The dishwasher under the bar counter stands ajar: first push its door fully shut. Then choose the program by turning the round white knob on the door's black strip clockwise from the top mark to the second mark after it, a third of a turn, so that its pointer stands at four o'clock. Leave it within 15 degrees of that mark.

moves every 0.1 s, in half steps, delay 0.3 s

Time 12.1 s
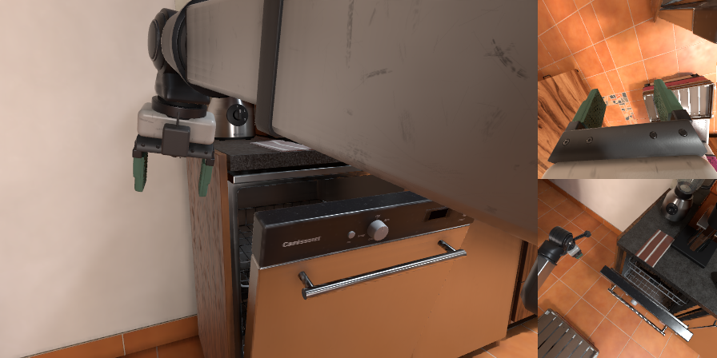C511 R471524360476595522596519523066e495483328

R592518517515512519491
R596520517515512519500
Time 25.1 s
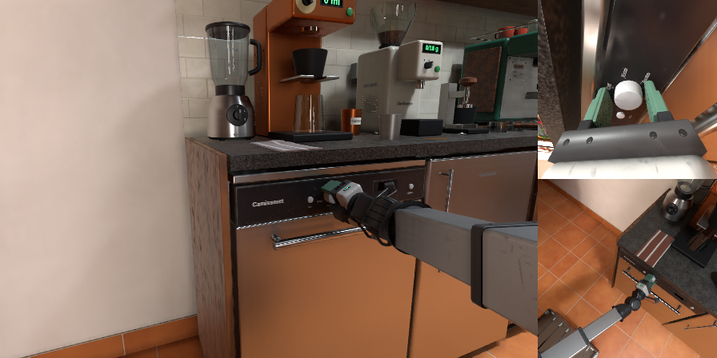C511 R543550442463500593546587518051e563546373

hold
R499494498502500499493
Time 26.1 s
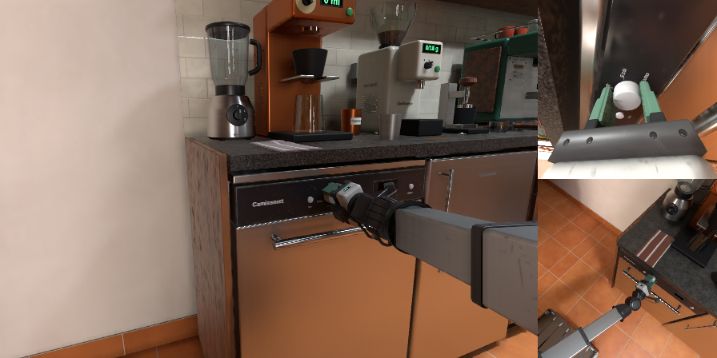C511 R543551442463501593546587518039e563546373

R499494498501500502500
R499494498499500506500
R500494500498500511500
R500494500495500515500
R500494500492500522500
R500494500491500527500
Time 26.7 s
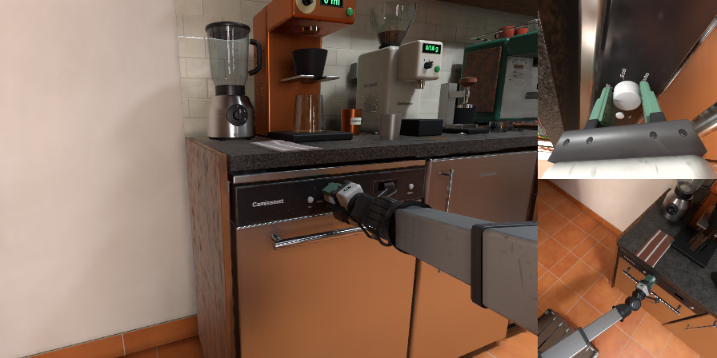C511 R543551442463501593543589517039e563546373

R500494500489500531500
R500494500488500534500
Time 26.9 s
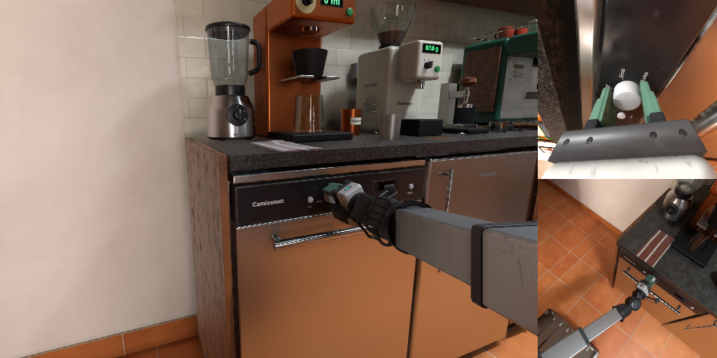C511 R543551442463501593539591515039e563546373

R500494500488500536500
R500494500485502540500
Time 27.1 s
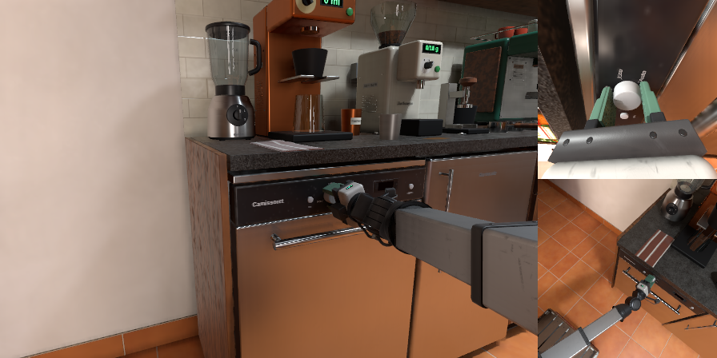C511 R543551442463501593529595511039e563546373

R500494500485502543500
R502494499483500544500
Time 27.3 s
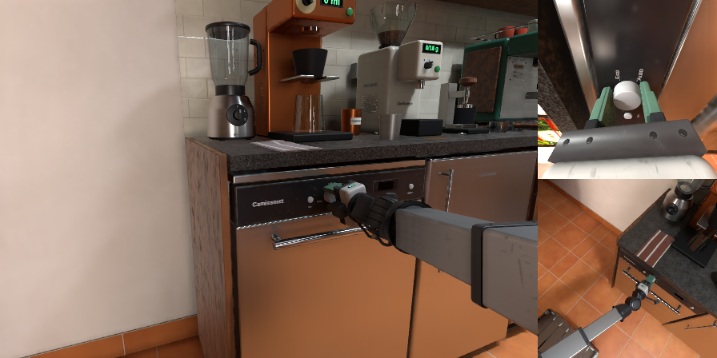C511 R543551442463501593517598506039e563546373

R502494499483500547500
R500494500482500550500
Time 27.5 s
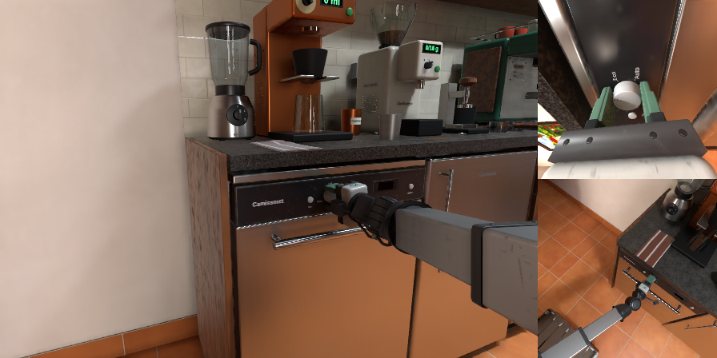C511 R543551442463501593503600501039e563546373

R500494500482500550500
R500496500482500550500
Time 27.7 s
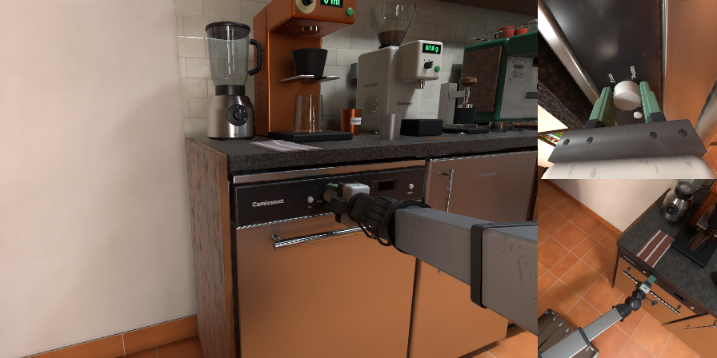C511 R543551442463500593483598492039e563546373

R500496500482500550500
R500496500480500551500
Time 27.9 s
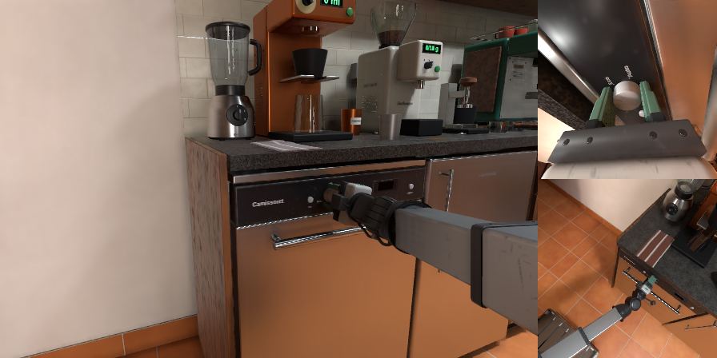C511 R543551442463501593470594487039e563546373

R500496500480500551500
R500496500482500550500
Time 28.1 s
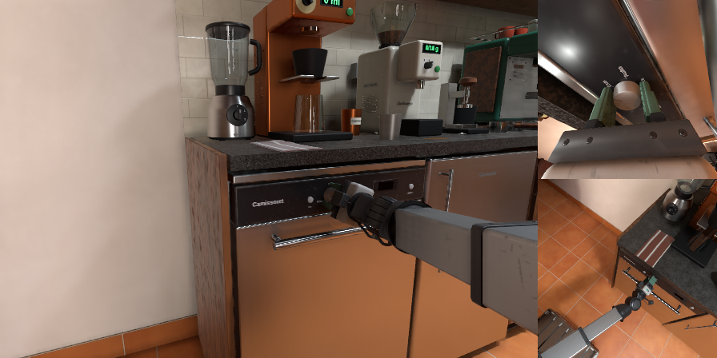C511 R543551442463500593453586481039e563546373

R500496500483500547500
R500496500483500547500
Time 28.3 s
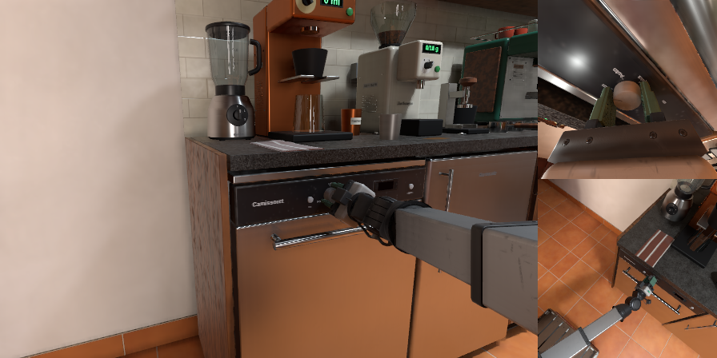C511 R543551442463500593435572474039e563546373

R500498500483500544500
R500498500484500541500
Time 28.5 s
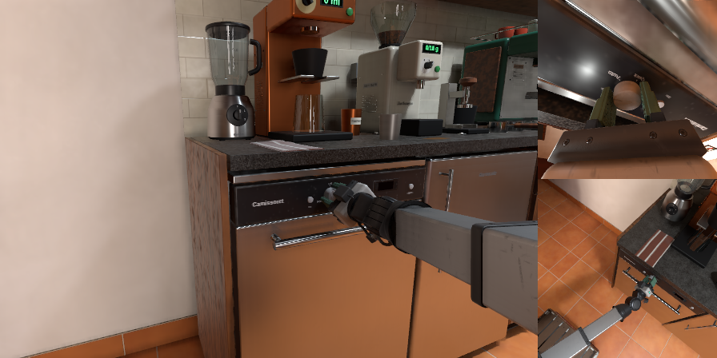C511 R543551442463500593427561470039e563546373

R500498500486500537500
R500498500487500535500
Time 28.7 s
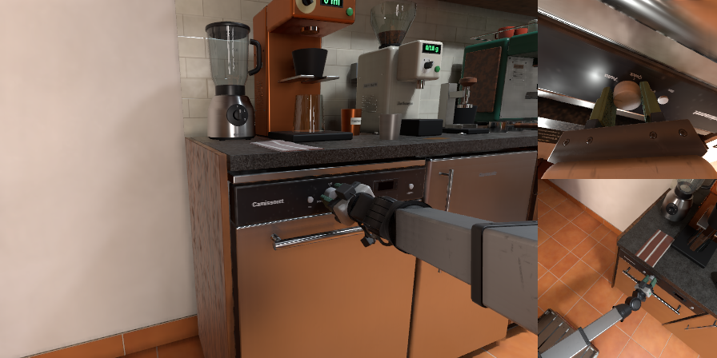C511 R543551442463500593416543466039e563546373

R499498498487500532500
R499498498490500528500
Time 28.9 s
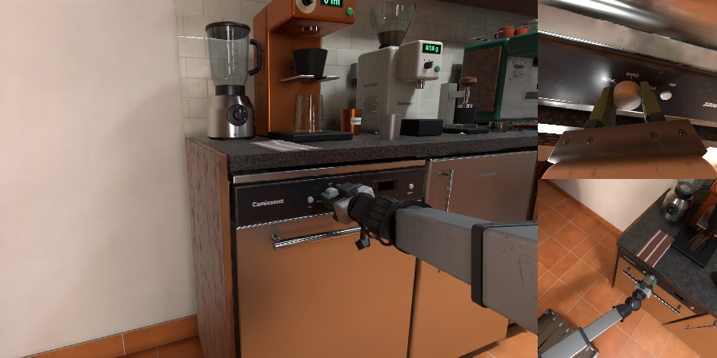C511 R543551442463500593412532465039e563546373

R499498498491500523500
R499498498493500519500
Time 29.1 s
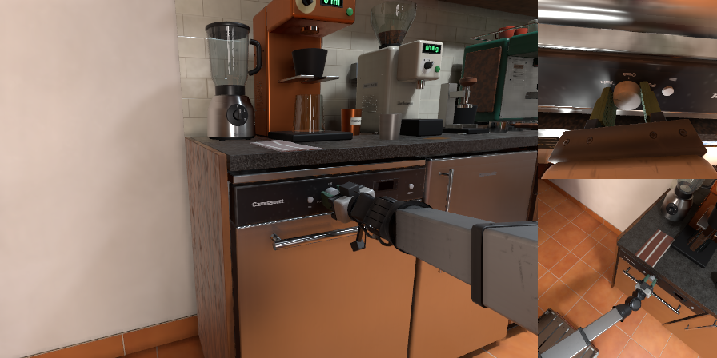C511 R543551442463500593408516463039e563546373

R499498498494500513500
R497496499497500507500
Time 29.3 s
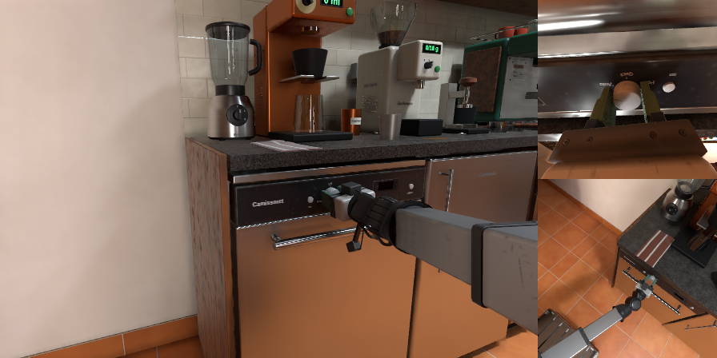C511 R543551442463500593408509463039e563546373

hold
R497496499500500500500
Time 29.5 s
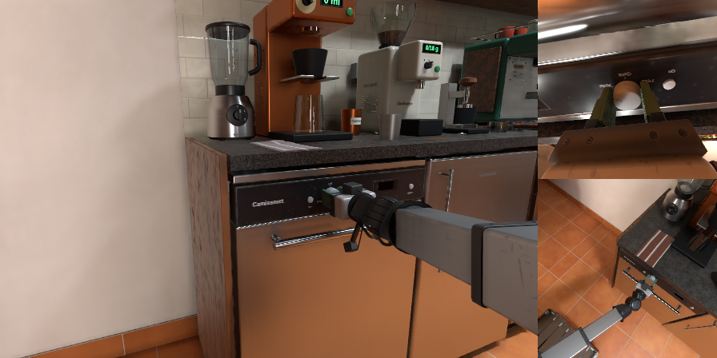C511 R543551442463500593407502463039e563546373

hold
hold
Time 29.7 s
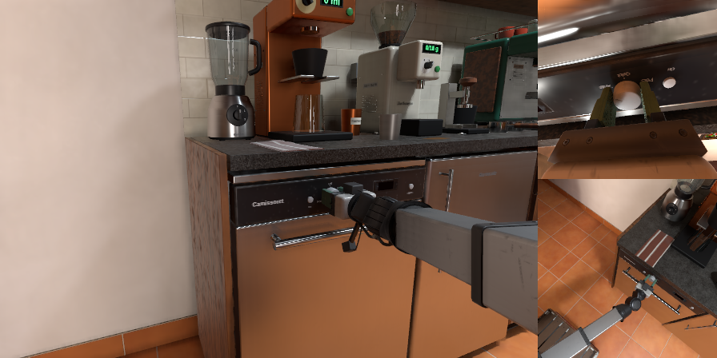C511 R543551442463500593407500463039e563546373

R497496499500500500519
hold
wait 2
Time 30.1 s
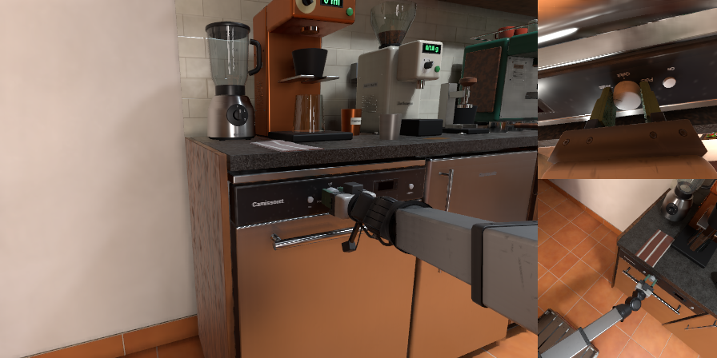C511 R543551442463500593407499463039e563546373

R500500500
R502500496
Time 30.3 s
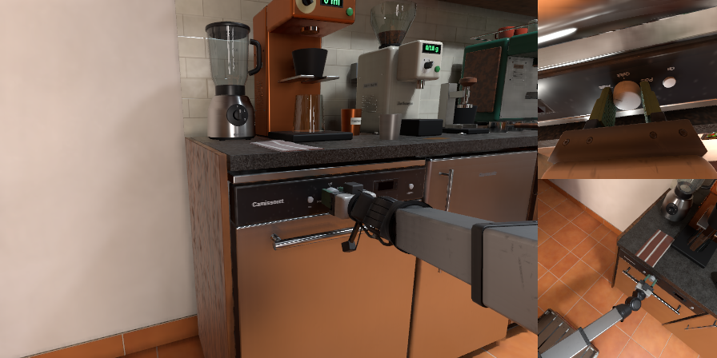C511 R543550442462500593407499462058e563546373

R503498491
R507498481
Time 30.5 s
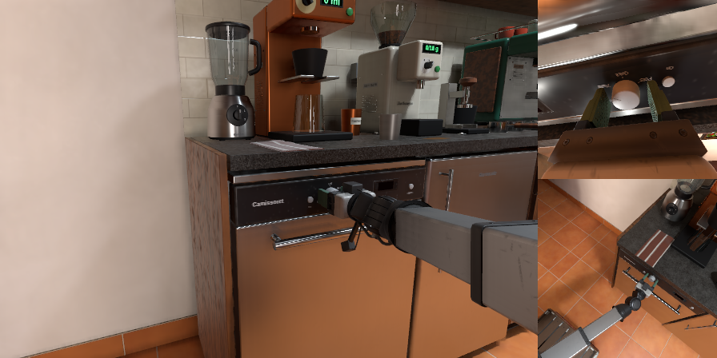C511 R543550442463500593407499463058e563546373

R510498475500500500509
R511498469
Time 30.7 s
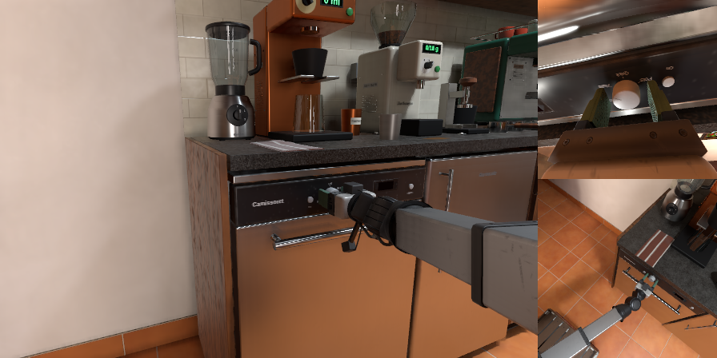C511 R543550441463500593407499463058e563546372

R511498465500500500518
R515498460
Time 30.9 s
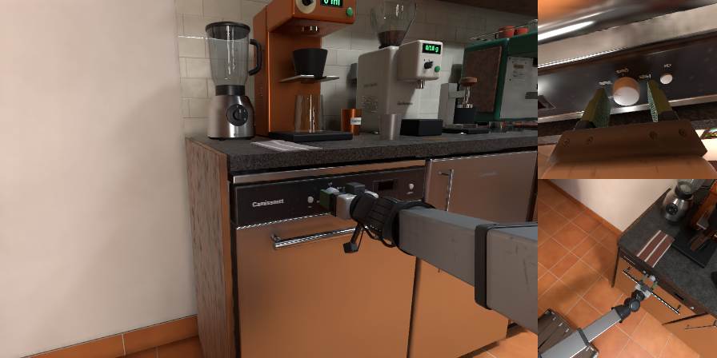C511 R544550438463500593407499463058e564546369

R517498456500502500509
R520500454
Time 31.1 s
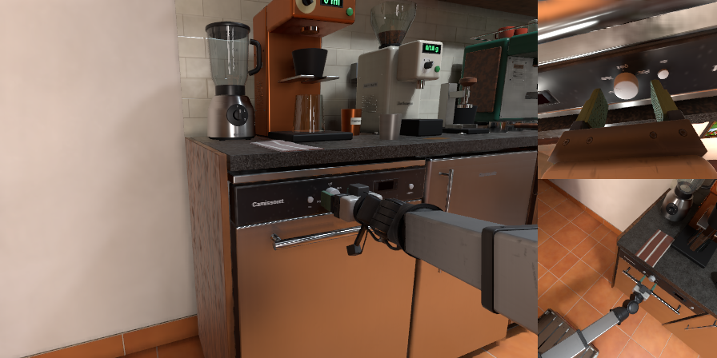C511 R545550435463500593407499463076e565546366

R521502451500500500509
R522502453
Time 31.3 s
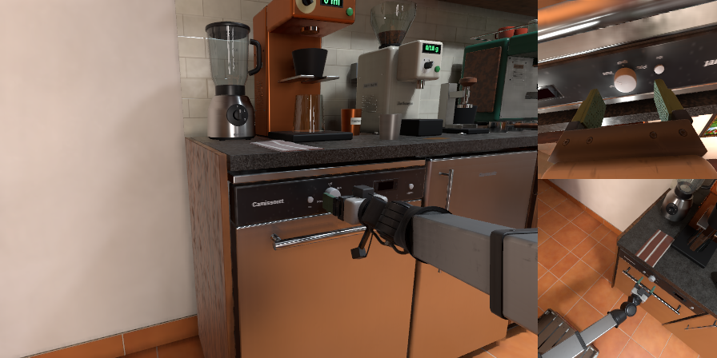C511 R547550430463500593407499463085e567546361

R518500455
R516498459
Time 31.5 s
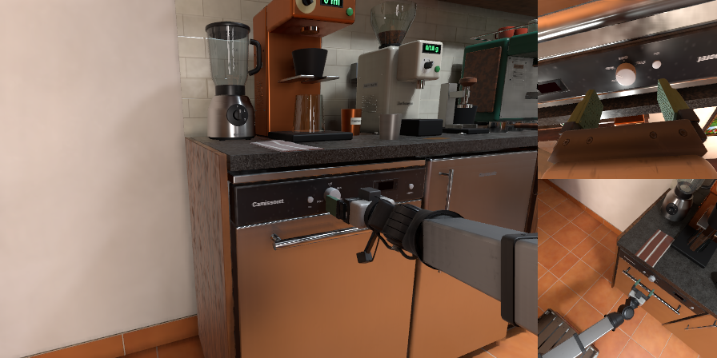C511 R550551425463500593407499463094e569546356

R516498461
R514496467
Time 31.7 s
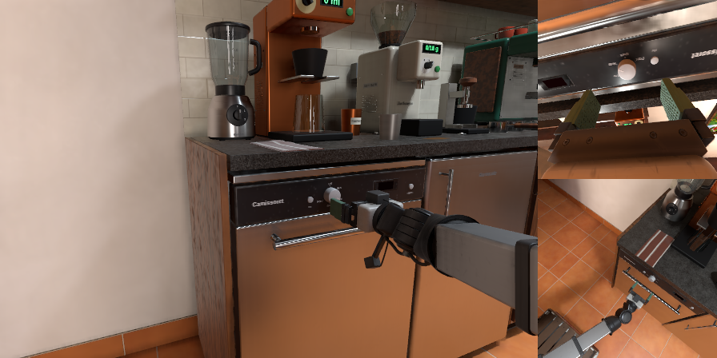C511 R552551420463500593407499463094e571546351

R512496471
R509498480
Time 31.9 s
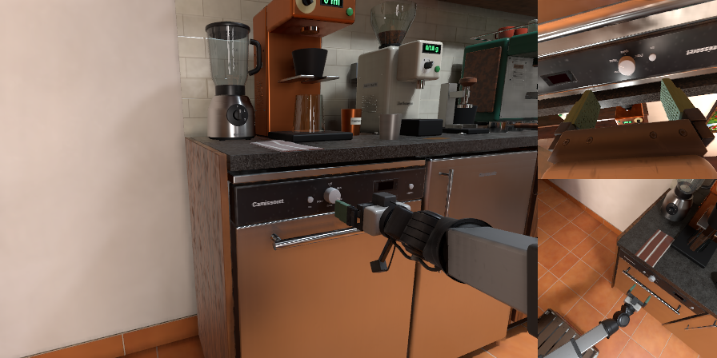C511 R553551416463500593407499463094e572546347

R507500488
hold
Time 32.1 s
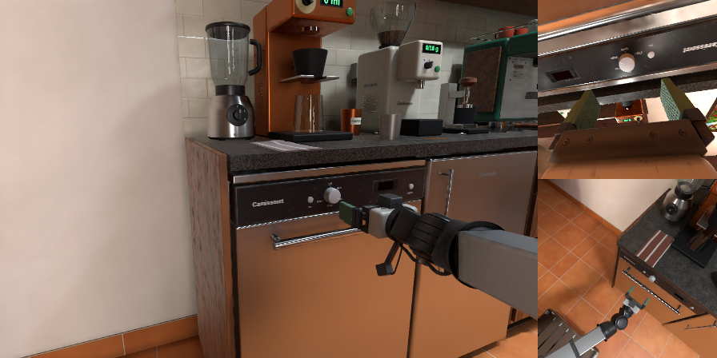C511 R555550413463500593407499463094e573545344

hold
hold
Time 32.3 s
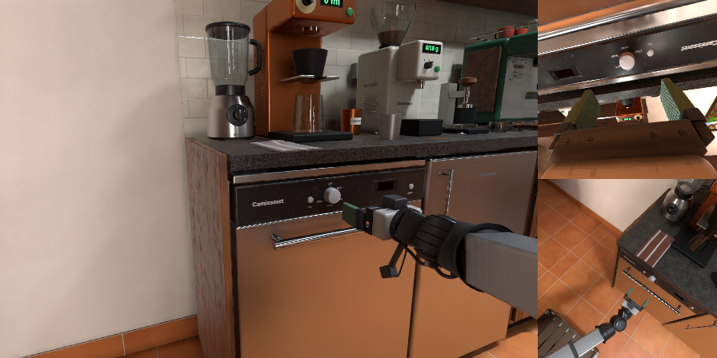C511 R556551412463500593407499463094e574545343

hold
hold
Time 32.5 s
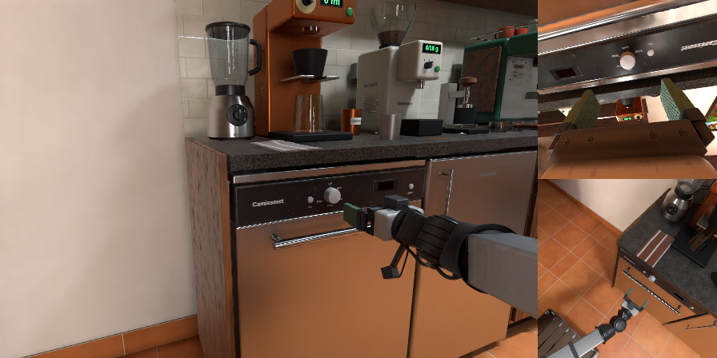C511 R556551412463500593407499463094e574545343

hold
hold
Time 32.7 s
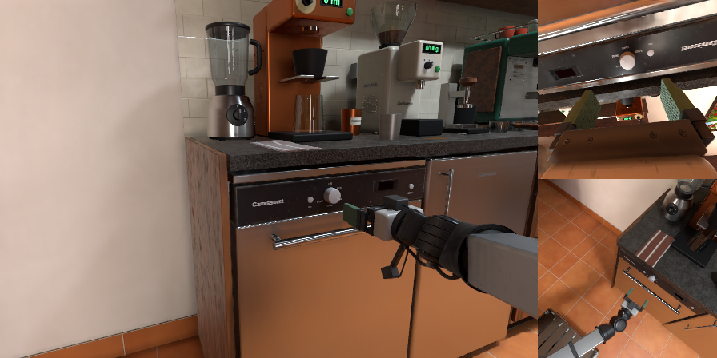C511 R556551412463500593407499463094e574545343

hold
hold
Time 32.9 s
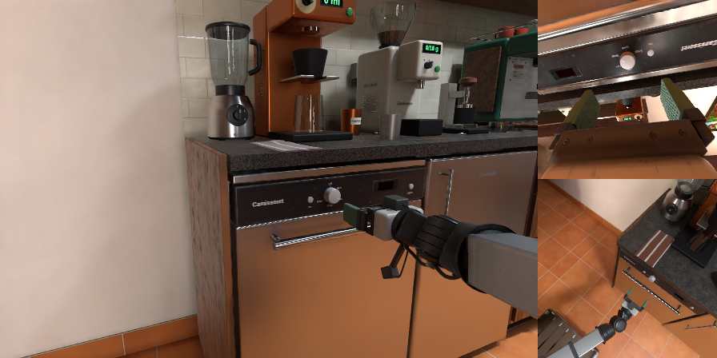C511 R556551412463500593407499463094e574545343

hold
hold
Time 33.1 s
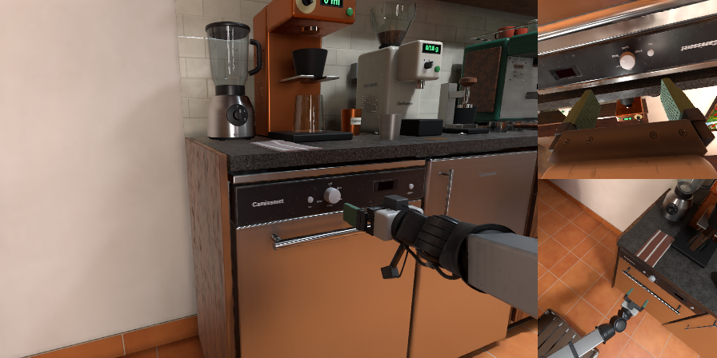C511 R555551412463500593407499463094e574545343

done
